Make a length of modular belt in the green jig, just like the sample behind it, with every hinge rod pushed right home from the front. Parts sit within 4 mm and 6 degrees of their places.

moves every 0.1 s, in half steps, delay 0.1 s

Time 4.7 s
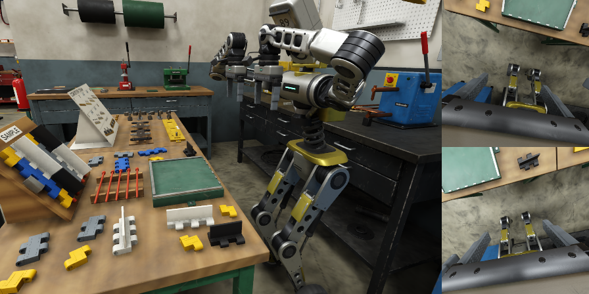C519 R515535503500600500471500596110e497510566 L538534456500600500471500596110e576494396

hold
B502500505
B508500516
B516500531
B523501546
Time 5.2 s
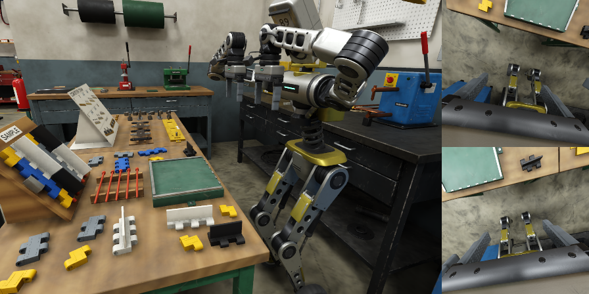C519 R512535498500600500466500594110e492510560 L538534452500600500466500594110e578494394

L499502497 B528502557
R502500496 B531502564
L501500498 B532502568
B532502568
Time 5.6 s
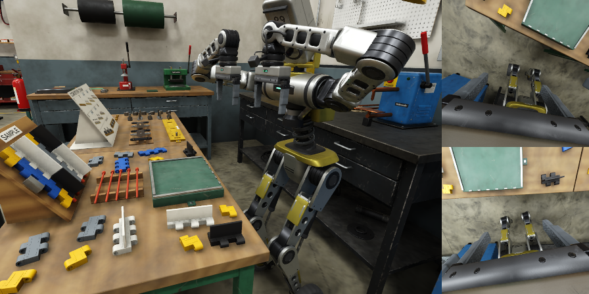C519 R506535479500600500451500587110e478510541 L539534438500600500451500587110e586494388

R500500500 B531502563
B527501555
B521501544
B514501530
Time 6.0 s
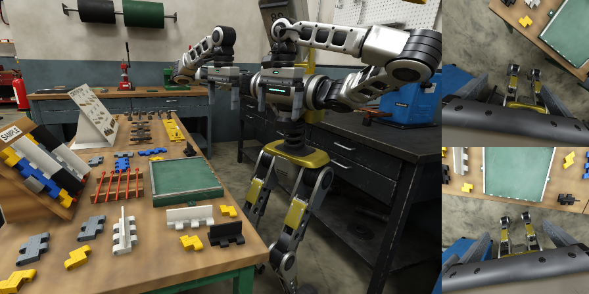C519 R502535457500600500436500577110e462510512 L542534423500600500436500576110e599494383

B507500514
R498500504 L499500502 B507500503
R498500504 B519500499
B535500499
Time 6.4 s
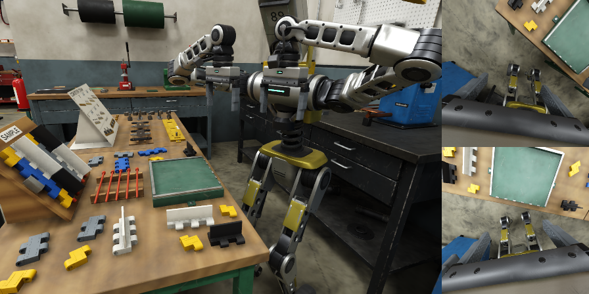C519 R501535452500600500433500574110e458510502 L542534419500600500433500574110e602494381

B546500500
B550500500
B545500500
B533500500
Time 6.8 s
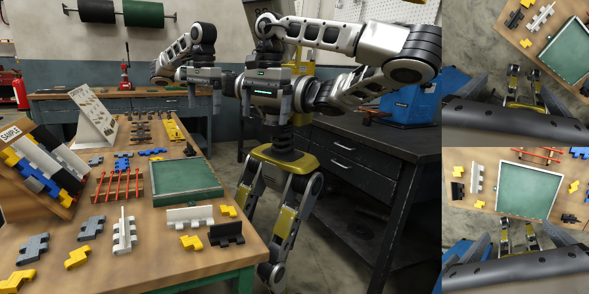C519 R485535438500600500433500574110e445510490 L527534405500600500433500574110e588494369

B516500500
hold
hold
hold
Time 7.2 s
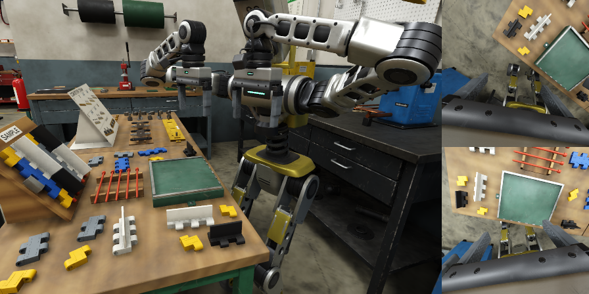C519 R481535434500600500433500574110e438510484 L522534401500600500433500574110e581494363

hold
hold
hold
R490504507e495492515
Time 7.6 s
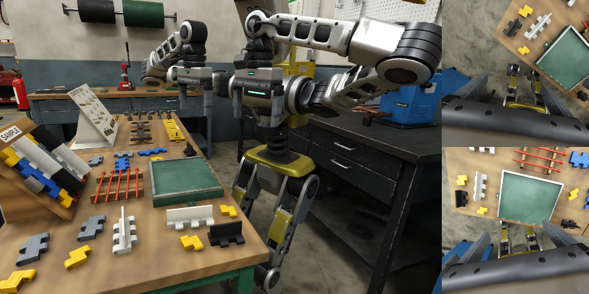C519 R481535434500600500433500574110e438510484 L522534401500600500433500574110e582494363

R479510512500502500460e489484534
R465516519500506500460e485480552
R451522526500508500460e483482567
R440530536500508500460e484482585
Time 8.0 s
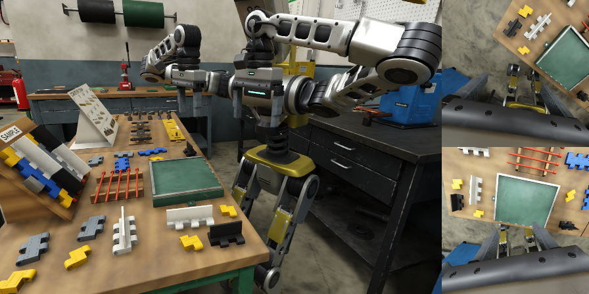C519 R475538437500600500435500576056e436507491 L522534401500600500433500574110e582494363

R431536546500510500479e485494592
R426540548500510500500
R424544547500510500500
R425546545500510500500
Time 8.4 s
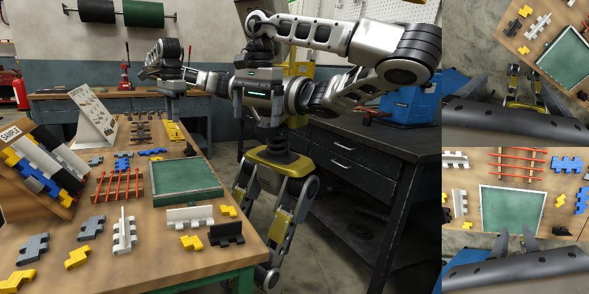C519 R460547447500600500440500580029e433507510 L522534401500600500433500574110e582494363

R426544543500510500500e499526570
R426542543500510500500
R427538546502510501500
R424536547502510501500
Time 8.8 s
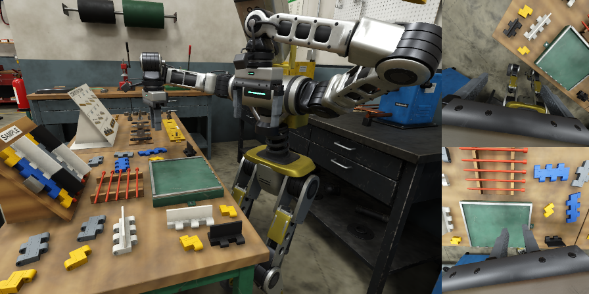C519 R441557458501600500448500585029e433515529 L522534401500600500433500574110e582494363

R422534546499510502500
R424536547499510502500
R424538547500510500500
R422542546500510500500
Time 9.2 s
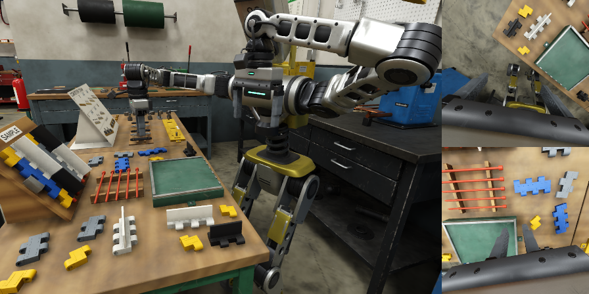C519 R424565469501600500454501589029e435520539 L522534401500600500433500574110e582494363

R423546544501510503500
R433554538501510503500
R447560531500508500500
R467562520
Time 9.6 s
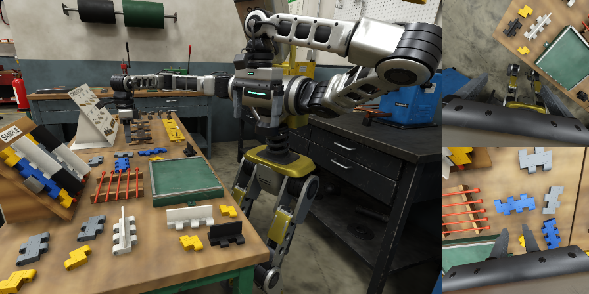C519 R410576477500600500460500592029e437523543 L522534401500600500433500574110e582494363

R485560509499502502500
R497546503
R502530501
R504514500
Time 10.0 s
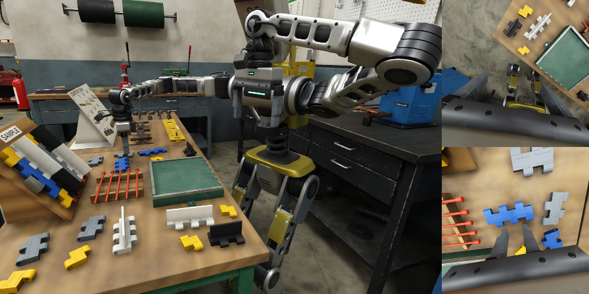C519 R407588479500600500462500592029e437526544 L522534401500600500433500574110e582494363

hold
R500500500
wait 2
R500504500
R500506500
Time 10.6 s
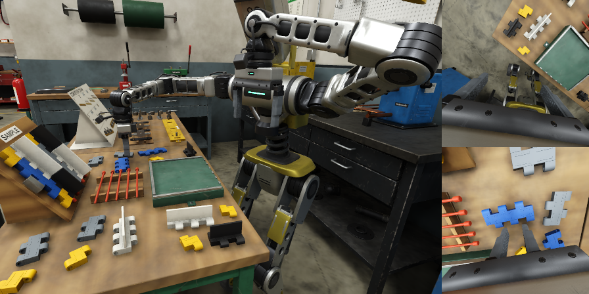C519 R407589479500600500462500592029e437527544 L522534401500600500433500574110e582494363

R500510500
R502510501
R502510501
R502510501
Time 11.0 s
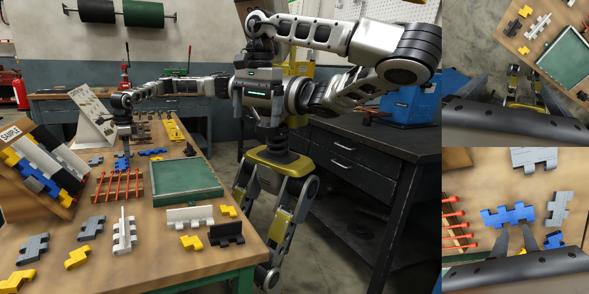C519 R408591479500600500462500592029e437527544 L522534401500600500433500574110e582494363

R503512499
R503512499
R501510498
R501510498
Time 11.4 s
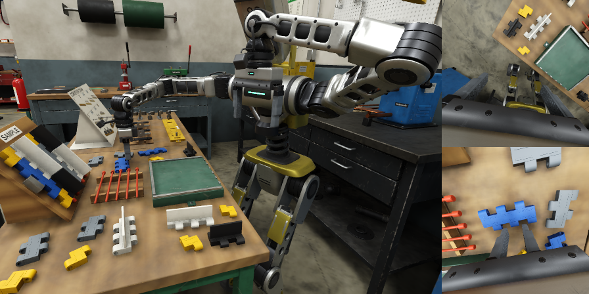C519 R408593479500600500462500592029e437528544 L522534401500600500433500574110e582494363

R500512500
R500512500
R500512500
R502512501
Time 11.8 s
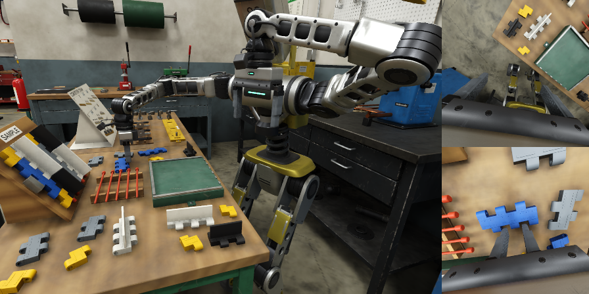C519 R408596479500600500462500592029e437529544 L522534401500600500433500574110e582494363

R499510502
R497510501
R498510499
R500508500
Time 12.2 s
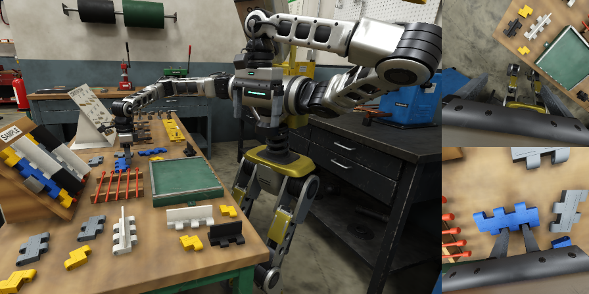C519 R408598479500600500462500592029e437529543 L522534401500600500433500574110e582494363

R500506500
hold
hold
hold
R500500500500500500471
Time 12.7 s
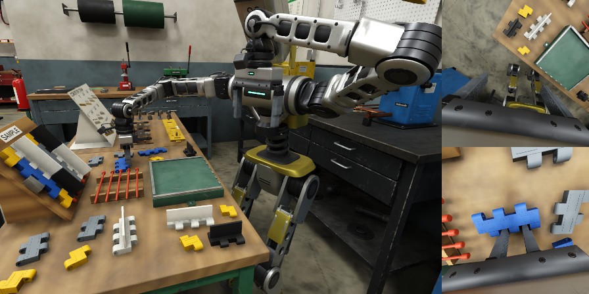C519 R408599479500600500462500592029e437530543 L522534401500600500433500574110e582494363

hold
hold
hold
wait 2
R500488500
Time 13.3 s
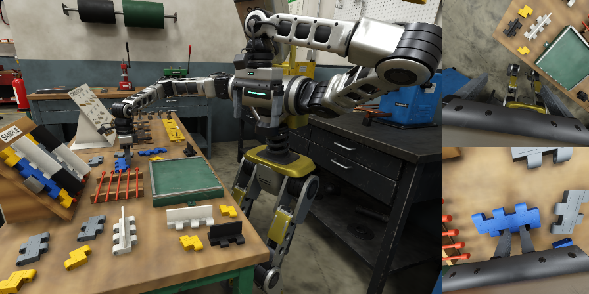C519 R408599479500600500462500592018e437530543 L522534401500600500433500574110e582494363

R499474502
R499456502
R503442499500502500500
R510428498500506500500e500476504
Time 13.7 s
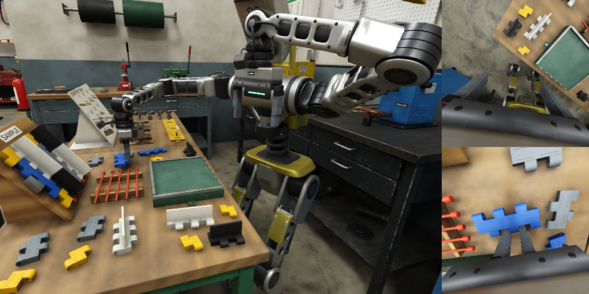C519 R408592479500600500462500592018e437528544 L522534401500600500433500574110e582494363

R516424494500512500500
R527448493500522500500
R539478491501530498500
R540496490501534498500
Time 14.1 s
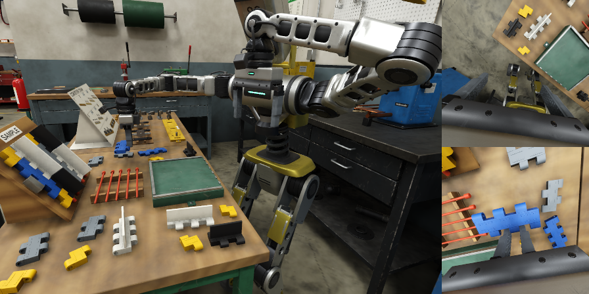C519 R413579478499600500474500597018e438524545 L522534401500600500433500574110e582494363

R541502488500534500500
R542502486500532500500
R539500487500534500500
R539500487500534500500
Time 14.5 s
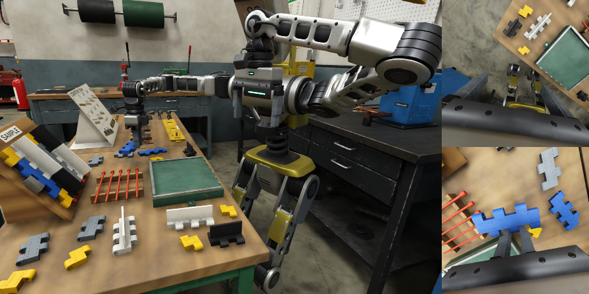C519 R422579475500600500500500600018e438524545 L522534401500600500433500574110e582494363

R539500487498534499500
R538500489498534499500
R538498489500532500500
R541498488500532500500
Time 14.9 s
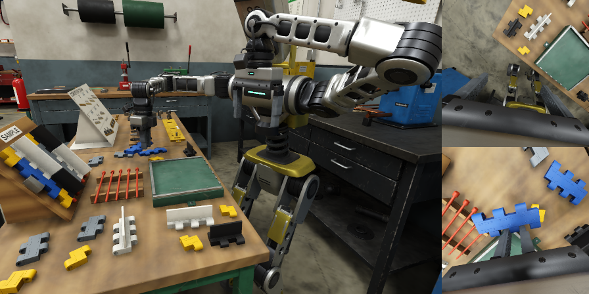C519 R430579472500600500526500597018e437524544 L522534401500600500433500574110e582494363

R543500487500534500500
R543500489500534500500
R542498490500534500500
R539498491501534498500e493492486
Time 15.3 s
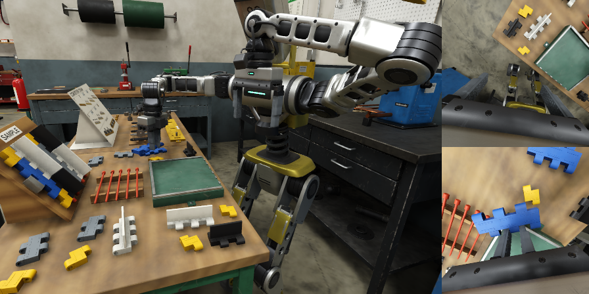C519 R441579469499600500553501585018e436525541 L522534401500600500433500574110e582494363

R537498491501534498500
R538498489498534499500
R541500488498534499500
R541500488500534500500
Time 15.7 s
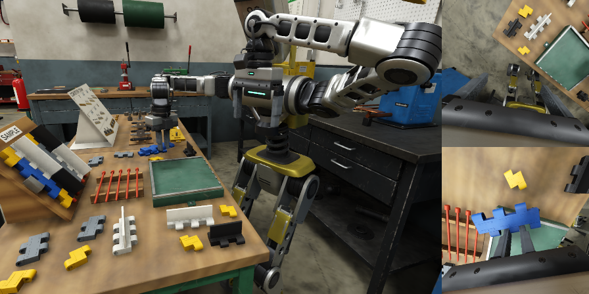C519 R448578467500600500571500571018e435524539 L522534401500600500433500574110e582494363

R541500488500534500500
R540500490500534500500
R540500490500532500500
R540506490500532500500
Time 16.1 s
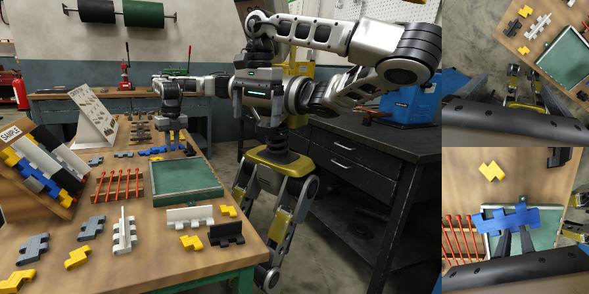C519 R458578465499600500587500550018e433524533 L522534401500600500433500574110e582494363

R539514491500532500500
R530530496500524500500
R518544499500512500500
R507540499
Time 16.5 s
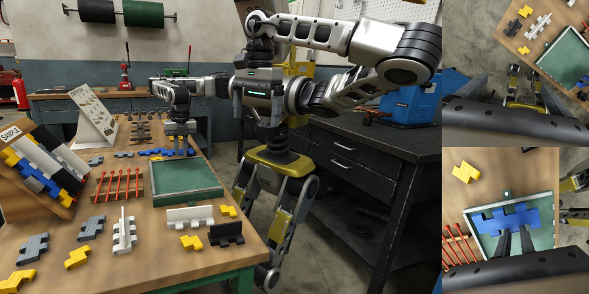C519 R465584463499600500595501532018e432526527 L522534401500600500433500574110e582494363

R503528499
R500514500
hold
R499500502500502500500
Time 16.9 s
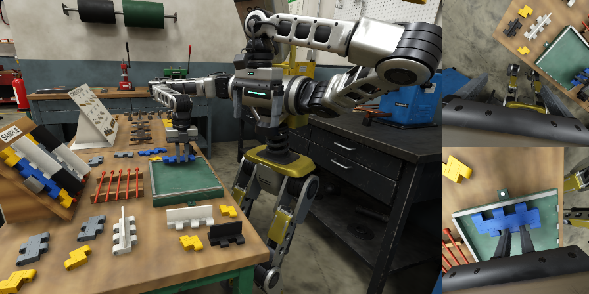C519 R465589463499600500595501531018e432530527 L522534401500600500433500574110e582494363

hold
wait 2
R501500498
R500502496
R500504496
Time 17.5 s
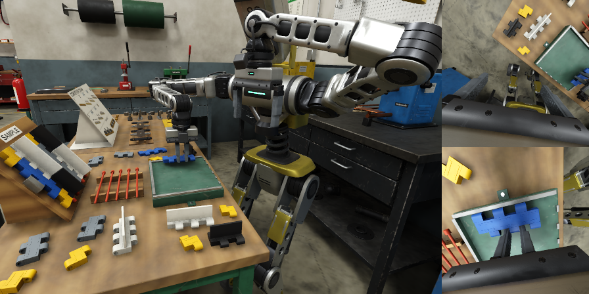C519 R465589463499600500595501531018e432530526 L522534401500600500433500574110e582494363

R500506496
R499506497
R498506499
R498506499
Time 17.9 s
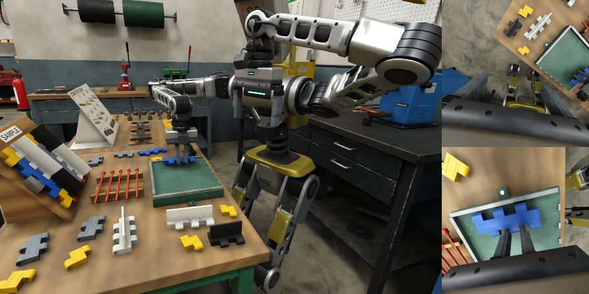C519 R465590462499600500595501531018e432530526 L522534401500600500433500574110e582494363

R498506499
R500506500
R501506503
R502504501
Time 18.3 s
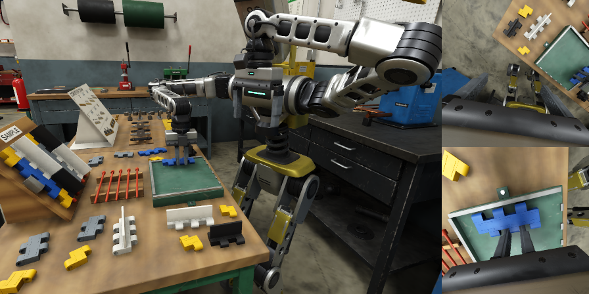C519 R465592462499600500595501531018e432531526 L522534401500600500433500574110e582494363

R500500500
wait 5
R501500503
hold
R499500502
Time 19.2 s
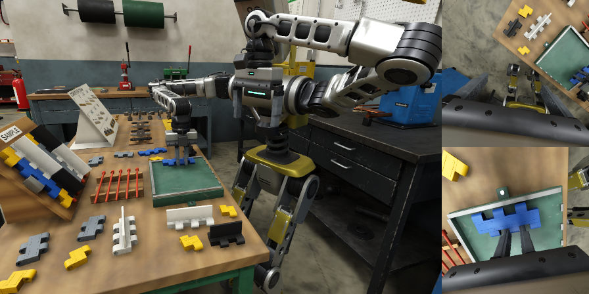C519 R465592462499600500595501531018e432531526 L522534401500600500433500574110e582494363

R498498499
hold
R500500500
hold
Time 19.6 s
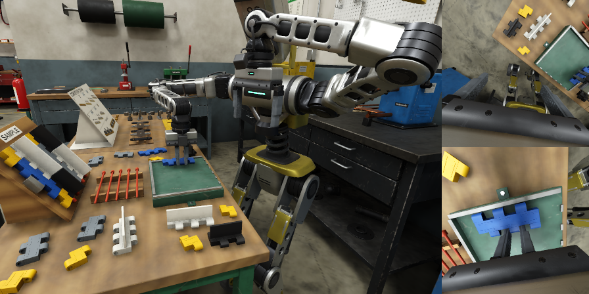C519 R465592462499600500595501531018e432531526 L522534401500600500433500574110e582494363

hold
hold
hold
R502500501
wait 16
R498498499
hold
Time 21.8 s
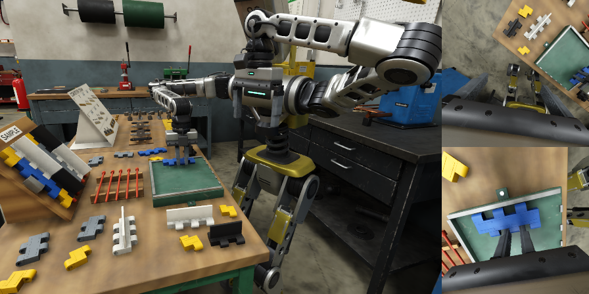C519 R465592462499600500595501531018e432531526 L522534401500600500433500574110e582494363

hold
hold
R500500500500500500514
R500500500500500500510
hold
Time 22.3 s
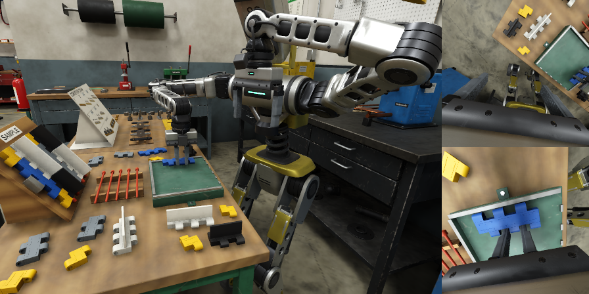C519 R465591462499600500595501531031e432531526 L522534401500600500433500574110e582494363

hold
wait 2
R500490500
R500478500
R498460504
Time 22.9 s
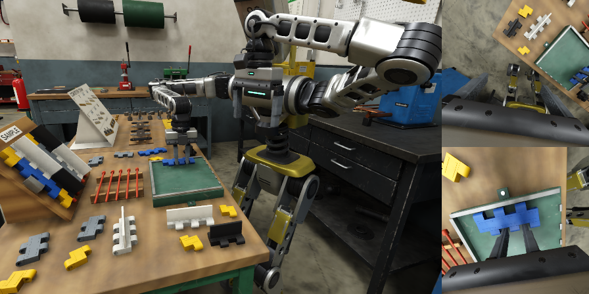C519 R465589462499600500595501531028e432530526 L522534401500600500433500574110e582494363

R491448511500498500500
R472458533500494500500
R451474555501492498500
R442490566501490498500
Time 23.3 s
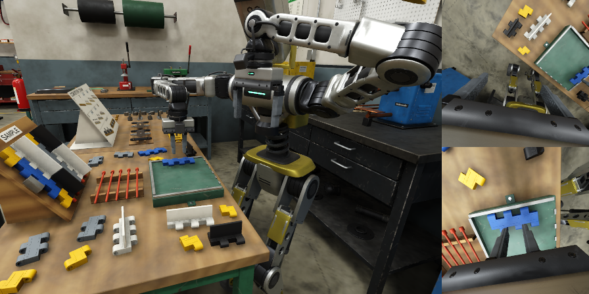C519 R461581468499600500594501533028e433526532 L522534401500600500433500574110e582494363

R438498569500488500500
R438502569502488501500
R438500569502490501500
R439500567500490500500
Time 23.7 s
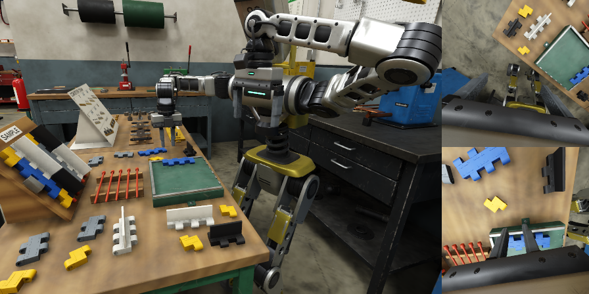C519 R447580483500600500591500541028e442525553 L522534401500600500433500574110e582494363

R437500566500488500500
R437502566500488500500
R438502564500488500500
R438504564501488503500
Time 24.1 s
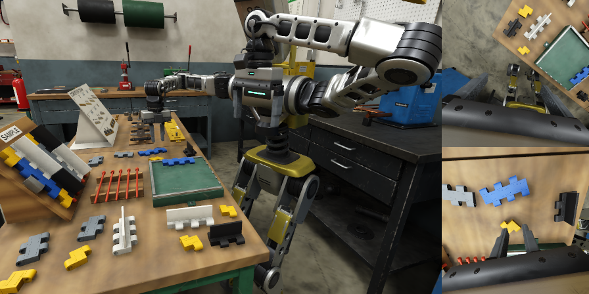C519 R433580498501600500587500549028e452523566 L522534401500600500433500574110e582494363

R440508565501490503500
R446520566500490500500
R455534561500490500500e520502518
R472546538
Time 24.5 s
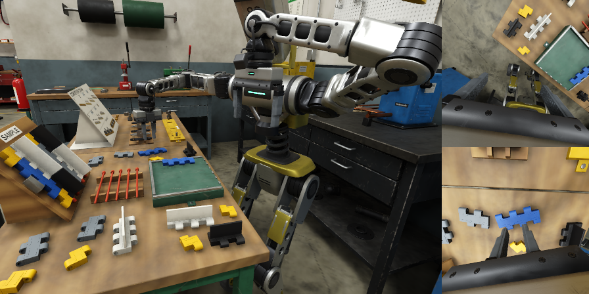C519 R421584512500600499583500556028e459522572 L522534401500600500433500574110e582494363

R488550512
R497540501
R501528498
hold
